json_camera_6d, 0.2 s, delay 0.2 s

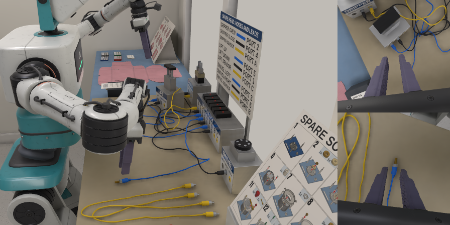R -139 170 1023, -16 91 38, -32 -41 85, 27. L -89 -255 1451, 18 90 41, -9 43 -90, 23. Base. Camera 1497, 1 -90 -43
{"right": {"position": [-0.139, 0.170, 1.023], "rotation": [-0.935, -0.018, -0.355, -0.316, -0.413, 0.854], "gripper": 0.027}, "left": {"position": [-0.089, -0.255, 1.451], "rotation": [0.979, -0.128, -0.158, -0.090, 0.427, -0.900], "gripper": 0.023}, "base": [0.000, 0.000, 0.000]}

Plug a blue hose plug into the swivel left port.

{"right": {"position": [-0.137, 0.187, 1.034], "rotation": [-0.941, -0.016, -0.339, -0.303, -0.413, 0.859], "gripper": 0.027}, "left": {"position": [-0.089, -0.255, 1.451], "rotation": [0.979, -0.128, -0.158, -0.090, 0.427, -0.900], "gripper": 0.023}, "base": [0.000, 0.000, 0.000]}
